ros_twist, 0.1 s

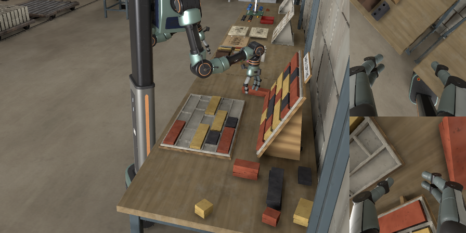R 442 -285 948, 0 0 -100, 91 42 -1, 59, tips 0 -39 145, 12 37 146, -12 38 146. L 399 291 1010, 40 14 -91, 16 -98 -8, 102, tips 0 60 146, 12 -59 147, -12 -59 147. Base. Camera -568 -1908 1791, 29 83 -48, 95 -32 0

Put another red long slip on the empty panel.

right_twist: {linear: {x: 0.000, y: 0.000, z: 0.000}, angular: {x: 0.00, y: 0.00, z: 0.00}}
right_gripper: {position: 0.059}
right_thumb: {thumb_x: 0.000, thumb_y: 0.000, thumb_z: 0.000}
right_index: {index_x: 0.000, index_y: 0.000, index_z: 0.000}
right_middle: {middle_x: 0.000, middle_y: 0.000, middle_z: 0.000}
left_twist: {linear: {x: 0.004, y: 0.002, z: -0.002}, angular: {x: 0.00, y: 0.00, z: 0.00}}
left_gripper: {position: 0.102}
left_thumb: {thumb_x: 0.000, thumb_y: 0.000, thumb_z: 0.000}
left_index: {index_x: 0.000, index_y: 0.000, index_z: 0.000}
left_middle: {middle_x: 0.000, middle_y: 0.000, middle_z: 0.000}
cmd_vel: {linear: {x: -0.016, y: -0.004}, angular: {z: 0.21}}
